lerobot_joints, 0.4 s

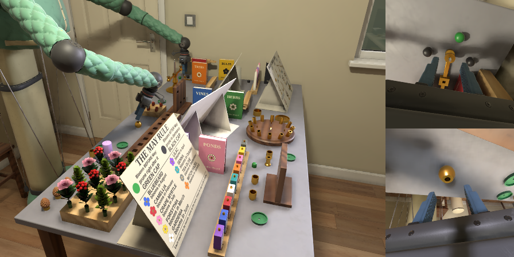R joints 61 36 -99 94 -98 87 -138, 600 -159 71, -44 -16 -88, 33 -94 0, 55. L joints 47 61 -73 72 76 -63 0, 744 648 69, 0 0 -100, 20 98 0, 43. Torso joints 937. Base. Camera 1043 -1545 750, -9 88 -47, 99 11 0
{"right_j1.pos": 60.6, "right_j2.pos": 35.5, "right_j3.pos": -99.4, "right_j4.pos": 93.6, "right_j5.pos": -98.0, "right_j6.pos": 86.6, "right_j7.pos": -138.0, "right_grip.pos": 50, "left_j1.pos": 47.0, "left_j2.pos": 60.9, "left_j3.pos": -73.3, "left_j4.pos": 72.3, "left_j5.pos": 76.3, "left_j6.pos": -63.2, "left_j7.pos": 0.0, "left_grip.pos": 39, "t1.pos": 936.6, "forward.pos": 0.0, "left.pos": 0.0, "turn_left.pos": 0.0}

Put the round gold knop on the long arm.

{"right_j1.pos": 58.2, "right_j2.pos": 33.6, "right_j3.pos": -100.2, "right_j4.pos": 88.9, "right_j5.pos": -99.7, "right_j6.pos": 84.0, "right_j7.pos": -140.0, "right_grip.pos": 50, "left_j1.pos": 44.7, "left_j2.pos": 57.8, "left_j3.pos": -73.0, "left_j4.pos": 67.4, "left_j5.pos": 75.8, "left_j6.pos": -60.3, "left_j7.pos": -0.2, "left_grip.pos": 39, "t1.pos": 936.8, "forward.pos": 0.0, "left.pos": 0.0, "turn_left.pos": 0.0}
